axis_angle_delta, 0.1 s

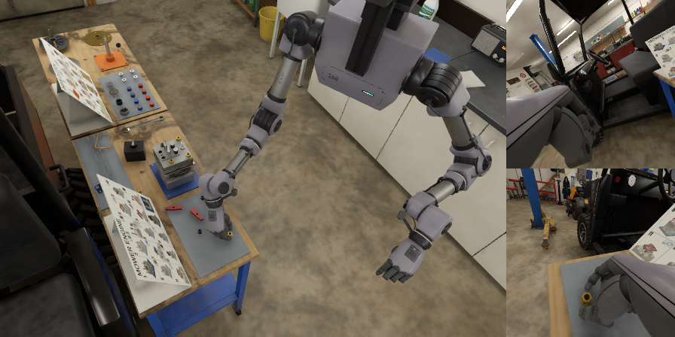R 489 -161 15, -25 35 -90, 91 41 -9, 15, tips 15 25 125, 22 68 126, 5 44 74, -11 40 66, -27 38 59. L 435 359 270, 32 -14 -94, -94 9 -34, 0, tips 21 -44 80, 20 -47 125, 5 -44 74, -11 -40 66, -27 -37 60. Base. Camera 1035 189 1256, -55 -29 -78, -56 83 9

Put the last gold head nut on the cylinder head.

right position: 0.1 -0.1 -0.4; rotation: -0.90 0.06 -0.43 0.4; thumb: 0.0 0.0 0.0; index: 0.0 0.0 0.0; middle: 0.0 0.0 0.0; ring: 0.0 0.0 0.0; little: 0.0 0.0 0.0
left position: 0.0 0.0 0.0; thumb: 0.0 -0.1 0.0; index: 0.0 0.0 0.0; middle: 0.0 0.0 0.0; ring: 0.0 0.0 0.0; little: 0.0 0.0 0.0
